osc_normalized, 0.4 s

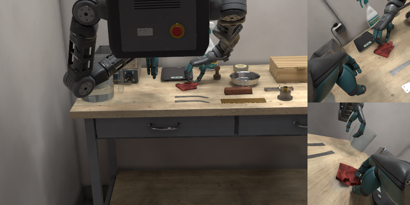R 594 -127 931, -7 34 -94, -18 92 35, 26, tips 15 26 125, 21 67 125, 4 67 126, -12 68 122. L 424 52 1019, -1 0 -100, -100 -1 1, 36, tips 15 -21 124, 21 -72 125, 4 -73 125, -13 -72 121. Base. Camera -1494 -73 1622, 93 6 -36, 5 -100 -4

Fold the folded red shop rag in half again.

[0.028, -0.122, 0.101, 0.065, 0.010, -0.065, 0.45, 0.000, 0.000, 0.000, 0.000, 0.000, 0.000, 0.000, 0.000, 0.000, 0.000, 0.000, 0.000, 0.000, 0.000, 0.000, 0.000, 0.000, 0.000, 0.25, 0.000, 0.000, 0.000, 0.000, 0.000, 0.000, 0.000, 0.000, 0.000, 0.000, 0.000, 0.000, 0.000, 0.000, 0.000]
